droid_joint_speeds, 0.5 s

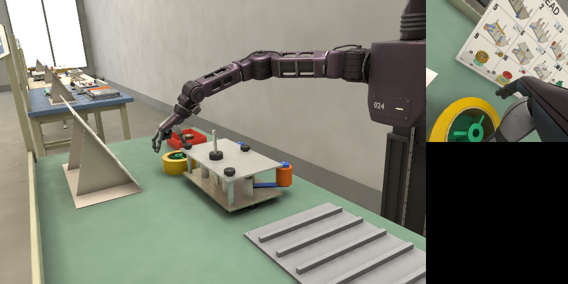R joints 96 57 -115 60 88 -40 23, 610 -447 85, -1 0 -100, 97 -25 -1, 81, tips 13 -10 103, 19 86 105, 5 90 105, -8 34 55, -18 33 50. Torso joints 658. Base. Camera 968 615 445, -42 -86 -30, -89 46 -7

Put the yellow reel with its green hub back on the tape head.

[-0.12, -0.01, 0.01, -0.03, -0.01, 0.12, 0.03, 0.00, 0.000, 0.000, 0.000, 0.000, 0.000, 0.000, 0.000, 0.000, 0.000, 0.000, 0.000, 0.000, 0.000, 0.000, 0.000, 0.000, 0.000, 0.000, 0.000]
